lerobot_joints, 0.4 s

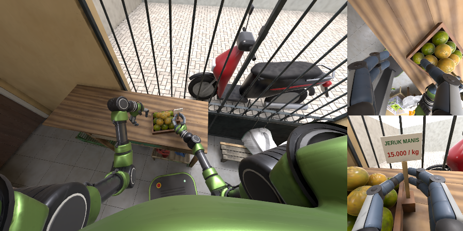R joints -8 -15 90 113 -34 -27, 565 -113 99, 100 -1 0, -1 -100 0, 5, tips 0 -10 144, 12 12 146, -12 13 146. L joints -2 10 116 31 -97 139, 524 147 175, 0 0 -100, 57 -82 0, 66, tips 0 42 145, 12 -41 146, -12 -41 146. Torso joints 633. Base. Camera 101 -10 845, 53 -8 -84, -15 -99 0
{"right_j1.pos": -8.5, "right_j2.pos": -14.7, "right_j3.pos": 90.0, "right_j4.pos": 112.9, "right_j5.pos": -34.3, "right_j6.pos": -27.0, "right_grip.pos": 4, "right_thumb_x.pos": 0.0, "right_thumb_y.pos": -9.8, "right_thumb_z.pos": 144.5, "right_index_x.pos": 11.5, "right_index_y.pos": 12.4, "right_index_z.pos": 145.9, "right_middle_x.pos": -11.5, "right_middle_y.pos": 12.6, "right_middle_z.pos": 145.8, "left_j1.pos": -2.3, "left_j2.pos": 9.7, "left_j3.pos": 115.6, "left_j4.pos": 31.1, "left_j5.pos": -97.1, "left_j6.pos": 139.0, "left_grip.pos": 52, "left_thumb_x.pos": 0.0, "left_thumb_y.pos": 41.8, "left_thumb_z.pos": 145.2, "left_index_x.pos": 11.5, "left_index_y.pos": -40.9, "left_index_z.pos": 146.5, "left_middle_x.pos": -11.5, "left_middle_y.pos": -40.9, "left_middle_z.pos": 146.5, "t1.pos": 633.1, "forward.pos": 0.0, "left.pos": 0.0, "turn_left.pos": 0.0}

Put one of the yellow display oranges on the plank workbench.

{"right_j1.pos": -7.6, "right_j2.pos": -17.1, "right_j3.pos": 99.6, "right_j4.pos": 99.4, "right_j5.pos": -32.6, "right_j6.pos": -10.4, "right_grip.pos": 0, "right_thumb_x.pos": 0.0, "right_thumb_y.pos": -1.0, "right_thumb_z.pos": 140.6, "right_index_x.pos": 11.5, "right_index_y.pos": 5.5, "right_index_z.pos": 143.2, "right_middle_x.pos": -11.5, "right_middle_y.pos": 5.4, "right_middle_z.pos": 142.8, "left_j1.pos": -4.5, "left_j2.pos": 10.4, "left_j3.pos": 114.6, "left_j4.pos": 29.8, "left_j5.pos": -95.7, "left_j6.pos": 140.8, "left_grip.pos": 52, "left_thumb_x.pos": 0.0, "left_thumb_y.pos": 42.5, "left_thumb_z.pos": 145.1, "left_index_x.pos": 11.5, "left_index_y.pos": -41.2, "left_index_z.pos": 146.5, "left_middle_x.pos": -11.5, "left_middle_y.pos": -41.2, "left_middle_z.pos": 146.5, "t1.pos": 633.1, "forward.pos": 0.0, "left.pos": -0.1, "turn_left.pos": 0.0}
